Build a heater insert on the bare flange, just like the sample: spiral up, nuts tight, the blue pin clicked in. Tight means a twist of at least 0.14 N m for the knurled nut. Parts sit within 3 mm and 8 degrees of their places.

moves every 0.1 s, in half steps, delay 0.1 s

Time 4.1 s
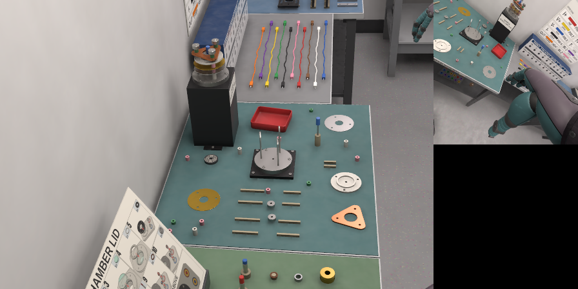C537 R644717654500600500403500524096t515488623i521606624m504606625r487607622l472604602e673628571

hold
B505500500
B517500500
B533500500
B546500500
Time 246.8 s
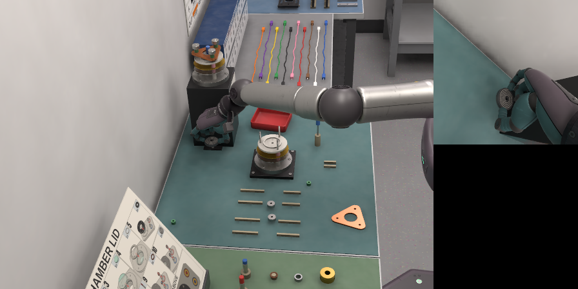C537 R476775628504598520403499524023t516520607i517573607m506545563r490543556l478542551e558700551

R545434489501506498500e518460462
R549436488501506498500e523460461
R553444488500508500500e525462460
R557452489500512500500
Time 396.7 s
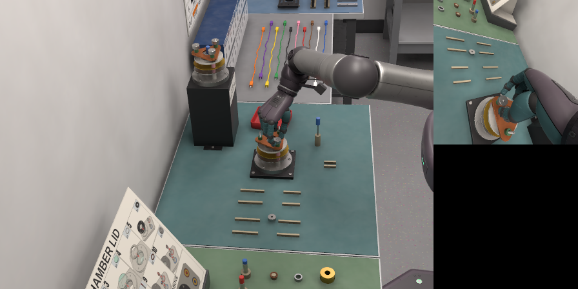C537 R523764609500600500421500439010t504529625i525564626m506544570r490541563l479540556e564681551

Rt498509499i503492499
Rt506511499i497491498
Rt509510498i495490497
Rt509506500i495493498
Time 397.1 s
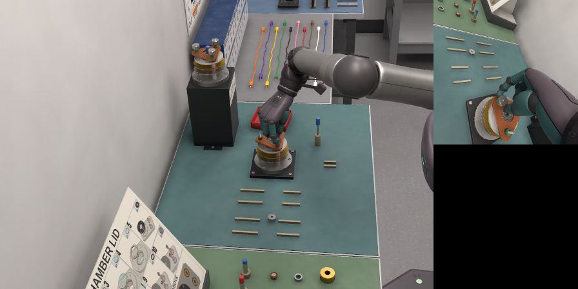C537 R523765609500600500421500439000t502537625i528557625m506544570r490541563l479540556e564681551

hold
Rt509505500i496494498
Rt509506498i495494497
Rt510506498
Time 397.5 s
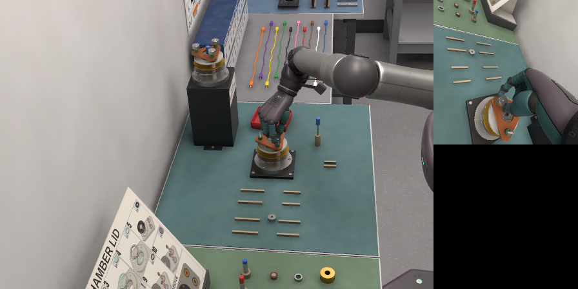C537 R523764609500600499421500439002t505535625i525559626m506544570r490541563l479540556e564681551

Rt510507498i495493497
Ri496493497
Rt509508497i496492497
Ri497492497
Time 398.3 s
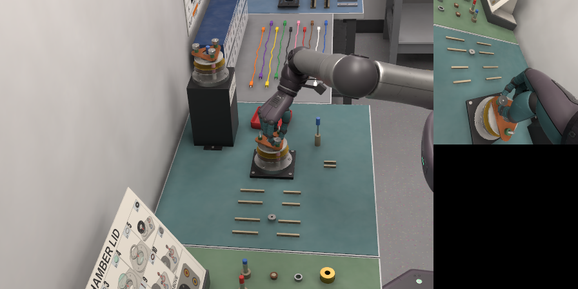C537 R523764609500600500421500439011t512528625i518565625m506544570r490540563l479540556e564681551

Rt492501500i508499500
Rt489505500i510495500
Rt490506500i509494500
Rt497507500i504493500
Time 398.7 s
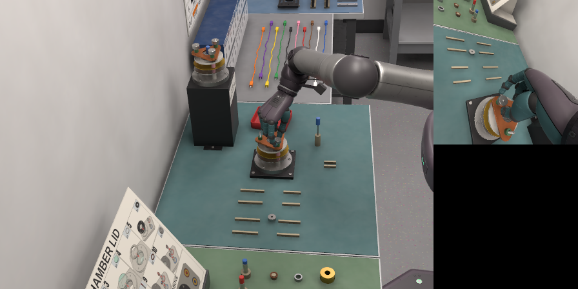C537 R523764609500600500421500439007t501531625i528562626m506544570r490541563l479540556e564681551

Rt504509500i498492499
Rt508511499i494489497
Rt509507500i495492498
Ri496494498
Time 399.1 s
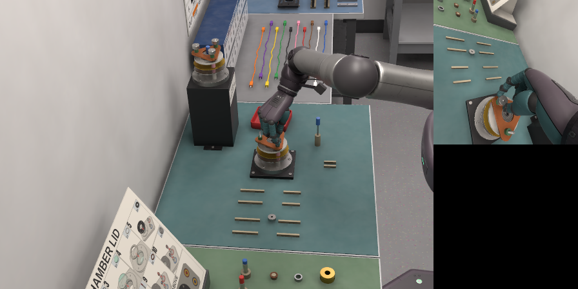C537 R523765609500600500421500439000t503537625i527557625m506544570r490541563l479540556e564681551

hold
Rt508506499
Ri497494498
hold
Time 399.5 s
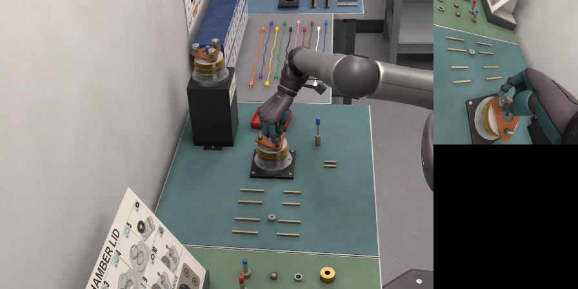C537 R523764609500600500421500439001t505535625i525558626m506544570r490540563l479540556e564681551

Rt507506499
hold
hold
Rt505509498i498492497
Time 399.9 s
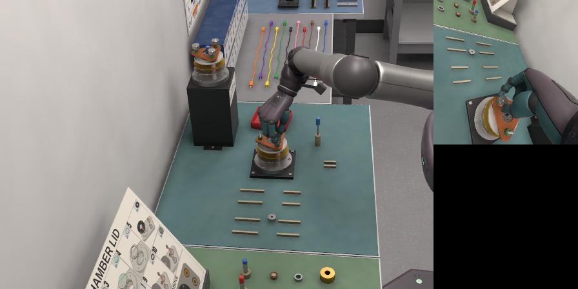C537 R523764609500600500421500439001t505535625i525558626m506544570r490541563l479540556e564681551

Rt502505499i499496498
Rt498499499i502502499
Rt497496500i503504500
Rt500495500i501505500
Rt504494500i496506500
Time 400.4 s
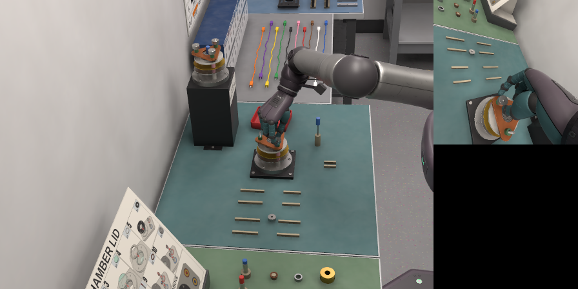C537 R523765609500600500421500439006t503532625i527562625m506544570r490541563l479540556e564681551

Rt509495500i491505500
Rt510496500i490504500
Rt499501500i501499500
Rt502500500i498500500m500499503r500500502l500500501
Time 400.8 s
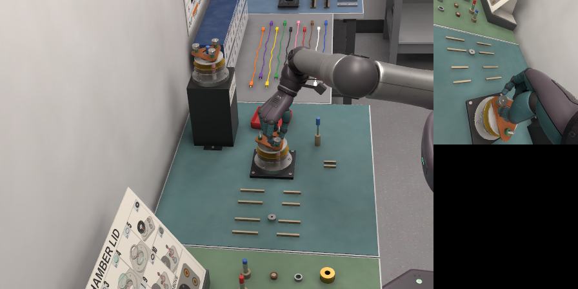C537 R523764609500600500421500439013t512527625i518567625m506544570r490540563l479540556e564681551

Rt503499500i497500500m500499505l500500502
Rt505504500r500500503l500499503
Rt503507500i498497500m500500502
Ri499496500r500500501
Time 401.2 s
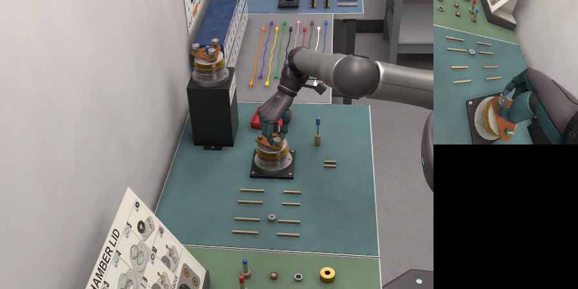C537 R523764609500600500421500439010t514530625i516566625m506543574r490540566l479539559e564681551

Rt501501499i500495500
Ri500495500
Rt501505499i500498500
Rt501511498i501495498m500500498r500500498l500501499
Rt501514497i501493497m500500497r500500497l501500497
Rm500500497
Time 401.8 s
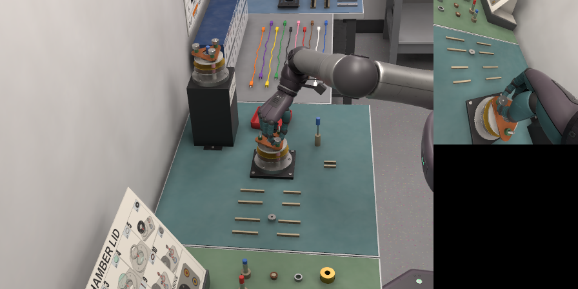C537 R523764609500600500421500439007t515531625i516562625m506543573r490540565l479539559e564681551

Rt501511497i501492498m500500497r500500497l501500497
Rm500500497r500500497
Rm500500497l500500498
Rm500500497r500500497l500500498
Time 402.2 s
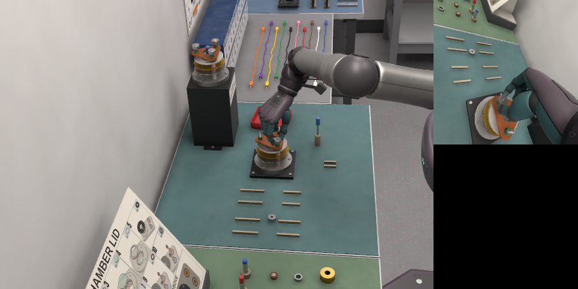C537 R523765609500600500421500439006t515532625i515562625m506544569r490540561l479539555e564681551

hold
Rm500500497r500501497l500501498
hold
Rm500500497r500501498l500501498
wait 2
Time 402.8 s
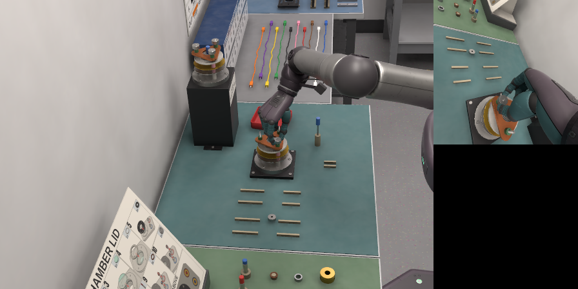C537 R523765609500600500421500439006t515532625i515562625m507544564r490541557l479540552e564681551

Rm500501498r500501499l500501499
hold
hold
Rr499501499l500501500
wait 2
Rt501507498i501493498m500500501r500500501
Rt500498500i500503500m500500502r500499502l500499501
Rt499495500i500505500m500500503r500499503l501499502
Rt495497500i504504500l501499502
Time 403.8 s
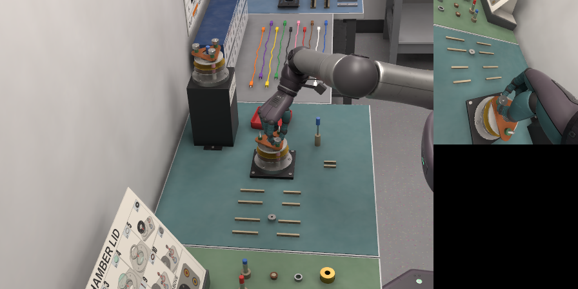C537 R523764609500600500421500439010t515529625i516564625m507545564r490542558l478541552e564681551

Rt490501500i510500500m500500502r500500502l501500502
Rt487505500i513495500m500500502r500500502
Rt489507500i510493500l500500501
Rt497508500i504493500m500500502l500499501
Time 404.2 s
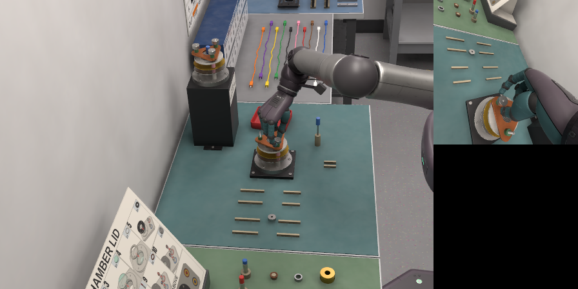C537 R523764609500600500421500439007t501531625i529562625m507545567r490542560l479541554e564681551

Rt504510499i497491498r500500501
Rt508511499i494490497l500500501
Rt509506500i495493498
hold
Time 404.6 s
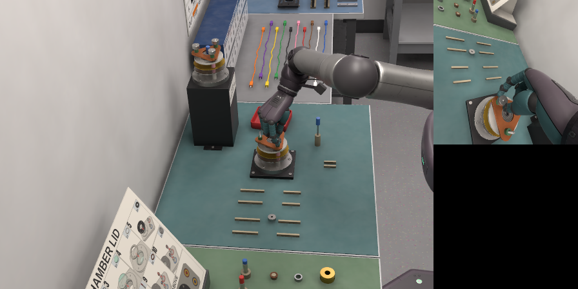C537 R523765609500600500421500439000t503537625i526557625m507545568r490542561l478541555e564681551

Rt509505499i496494498m500500501r500500501
Rt510506498i496494497
Rt511506498i495494497
Rt511507498i495494497l501500501
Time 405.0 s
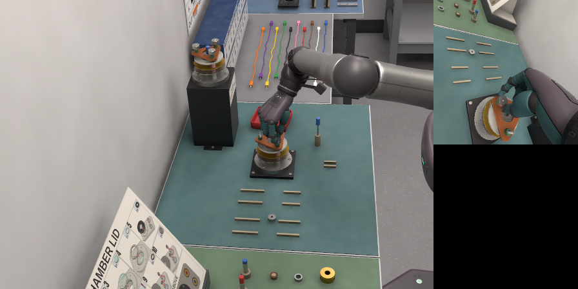C537 R523765609500600500421500439003t506534625i523559625m507545569r490542562l478541555e564681551

Rt511508497i494493497
Rt511510497
hold
Rt505501500i498501500
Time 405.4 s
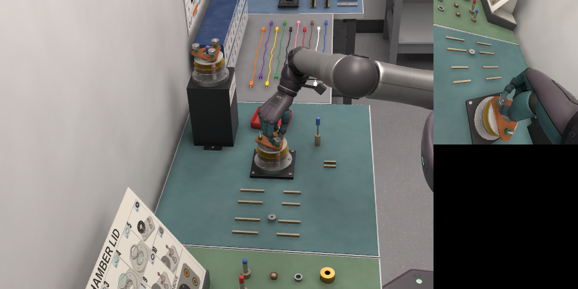C537 R523765609500600500421500439007t512531625i516562625m507545569r490542562l479541556e564681551

Rt504498500i499504500
Rt503496500i499505500
Rt499497500i501504500
Rt492500499i507501500
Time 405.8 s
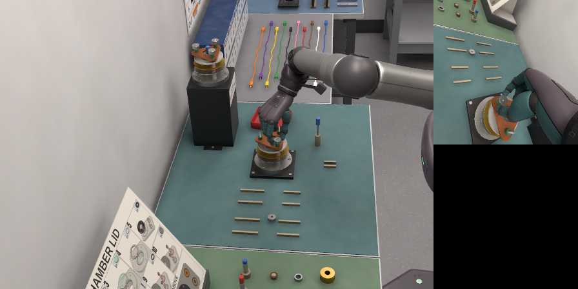C537 R523764609500600500421500439013t515527625i516566625m507545569r490542562l479541556e564681551

Rt487504500i512496500
Rt487507500i513493500
Rt492508500i507493500
Rt501509499i500492499
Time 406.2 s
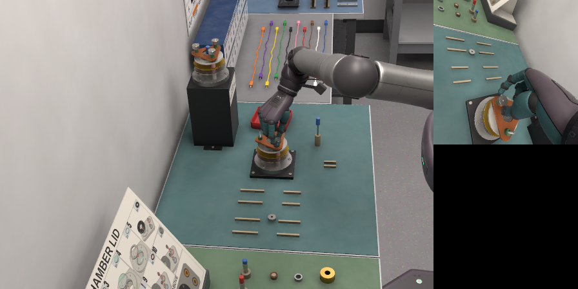C537 R523764609500600500421500439005t500532625i530561626m507545569r490542562l479541556e564681551

Rt507511499i495490498
Rt508510499i494490497
Rt509506500i496493498
Rt509506499i496494497
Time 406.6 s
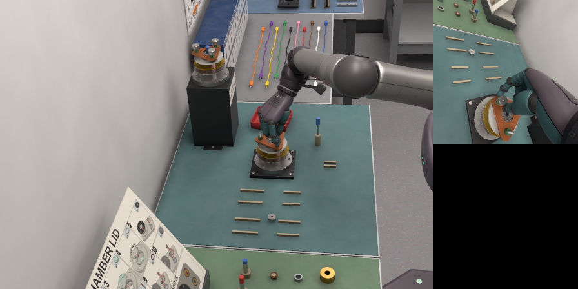C537 R523764609500600500421500439000t503537625i526557625m507545569r490542562l479541556e564681551

Rt510505499i496494498
Rt511506498i495494497
Rt511507498i494494497
Rt511508498i494493497
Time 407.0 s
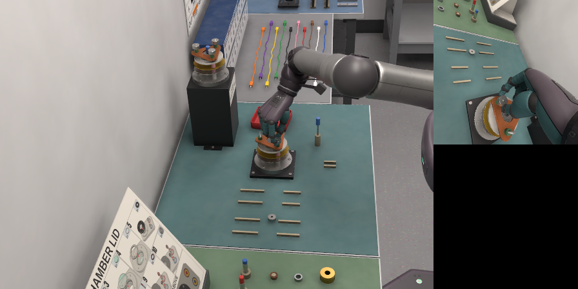C537 R523765609500600500421500439004t506534625i522560626m507545569r490542562l479541556e564681551

Rt511509497i495492497
Rt510510497
hold
Rt505498500i499502500
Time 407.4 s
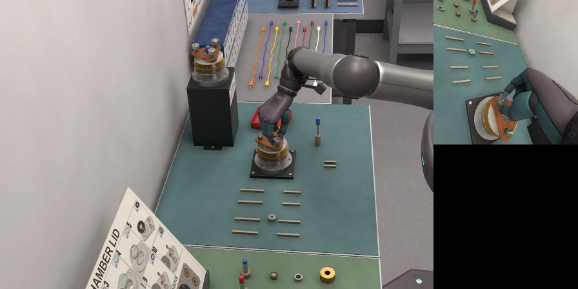C537 R523765609500600500421500439007t513531625i516562625m507545569r490542562l479541556e564681551

Rt503496500i499505500
Rt501496500
Rt495498500i504502500
Rt489502500i511498500
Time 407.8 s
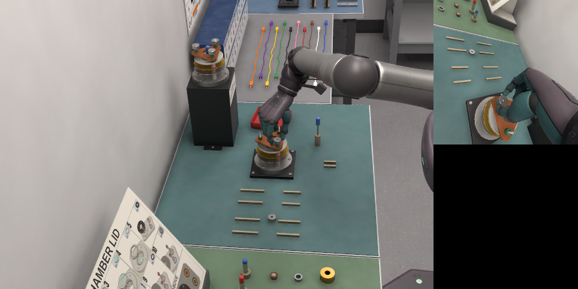C537 R523764609500600500421500439013t514527625i516566625m507545569r490542562l479541556e564681551

Rt486506500i514494500
Rt490508500i510493500
Rt497509499i502492499
Rt505510499i496491498
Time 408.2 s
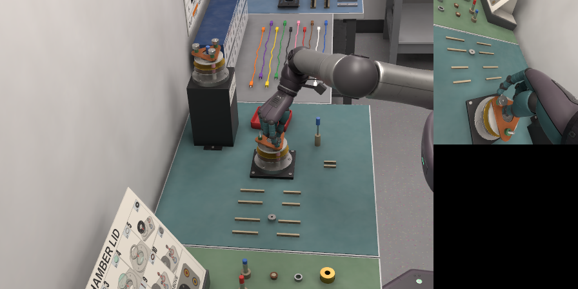C537 R523764609500600500421500439002t501534625i529559626m507545569r490542562l479541556e564681551

Rt508510499i494490497
Rt509506500i496493498
Rt509505500i496494498
Rt509505499i496494498
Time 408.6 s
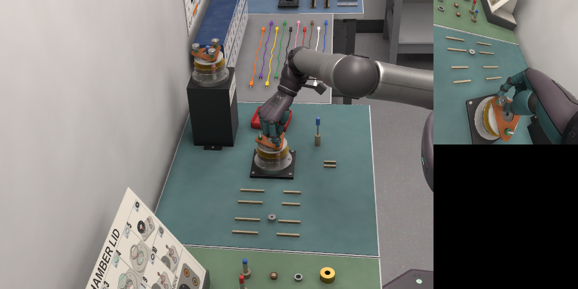C537 R523764609500600500421500439000t504536625i526557625m507545569r490542562l479541556e564681551

Rt510506498i495494497
Rt510507498i495494497
Rt511507498i495493497
Rt510508497i495493497
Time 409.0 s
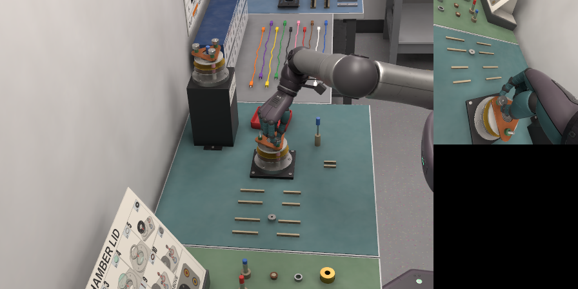C537 R523765609500600500421500439004t508533625i521560625m507545569r490542562l479541556e564681551

Rt510510497i496492497
hold
Rt504500500i498502500
Rt503497499i499505500
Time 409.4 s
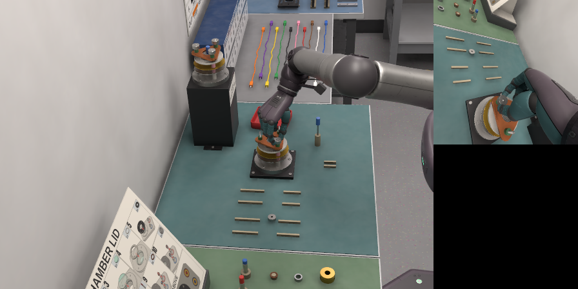C537 R523765609500600500421500439007t514531625i516562625m507545569r490542562l479541556e564681551

Rt502496499i499505500
Rt497497500i502503500
Rt490500500i508500500
Rt486504500i513496500
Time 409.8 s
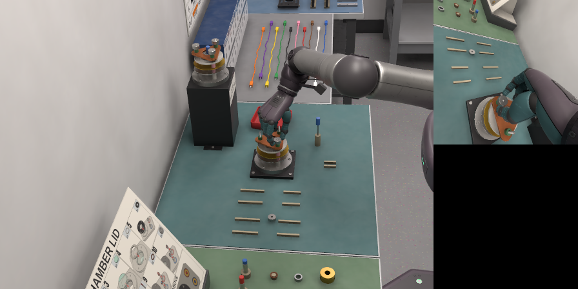C537 R523764609500600500421500439013t512527625i518566625m507545569r490542562l479541556e564681551

Rt487507500i512493500
Rt494508500i506493500
Rt503510500i499491499
Rt508511499i494490498
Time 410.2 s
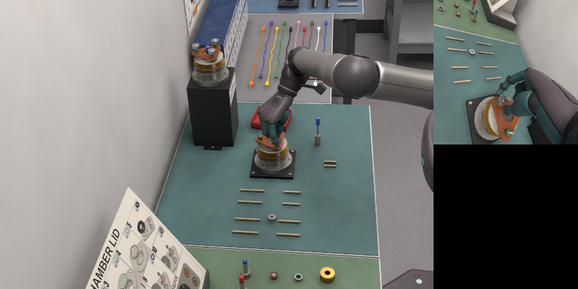C537 R523764609500600500421500439001t501536625i529558625m507545569r490542562l479541556e564681551

Rt510507500
hold
Rt509505499i496494497
Rt510506498i496494497
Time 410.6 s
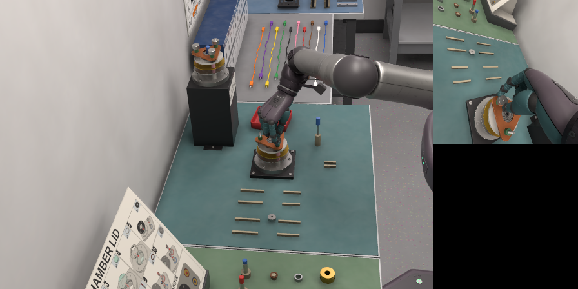C537 R523764609500600500421500439000t504536625i526557626m507545569r490542562l479541556e564681551

Rt510506498i495494497
Rt511507498i495494497
Rt511508497i495493497
Rt510509497i495492497
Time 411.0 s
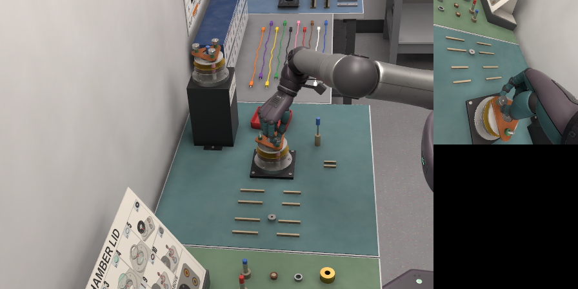C537 R523765609500600500421500439005t509532625i520561625m507545569r490542562l479541556e564681551

Rt510510497
Rt505501500i497501500
Rt504499500i499503500
Rt502497500i499505500
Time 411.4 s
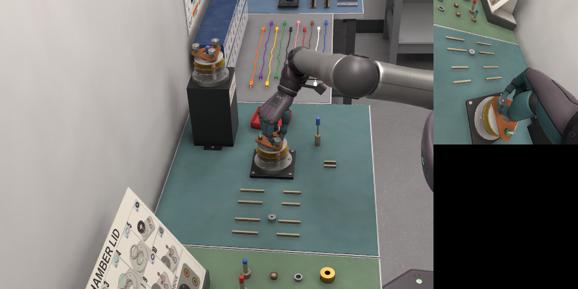C537 R523765609500600500421500439009t515530625i515563626m507545569r490542562l479541556e564681551

Rt500497500i501504500
R502500501t493499500i506502500
Rt487503500i511498500
Rt486507500i513494500
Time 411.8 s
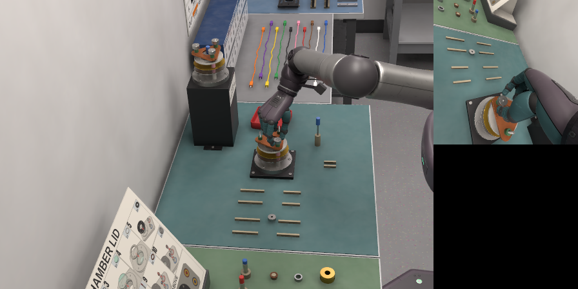C537 R523765609500600500421500439012t509528625i521566626m507545569r490542562l479541556e564681551

Rt491508500i509493500
Rt499509499i502492499
Rt506510499i496490498
Rt509510499i494490497
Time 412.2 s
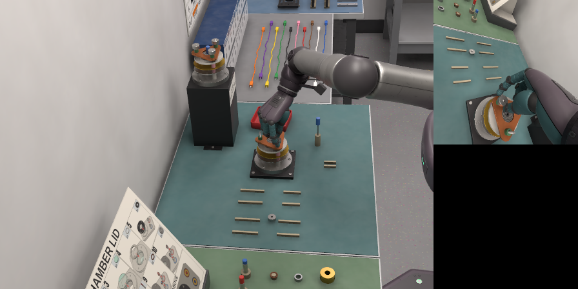C537 R523765609500600500421500439000t502537625i528557625m507545569r490542562l479541556e564681551

Rt509506500i495494498
hold
Rt510505499i496494498
Ri495494497
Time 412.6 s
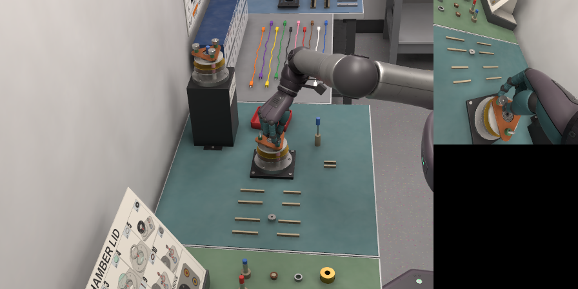C537 R523765609500600500421500439000t504536625i525558625m507545569r490542562l479541556e564681551

Rt511506498i494494497
Rt511508497
Rt511509497i495493497
Rt511510497
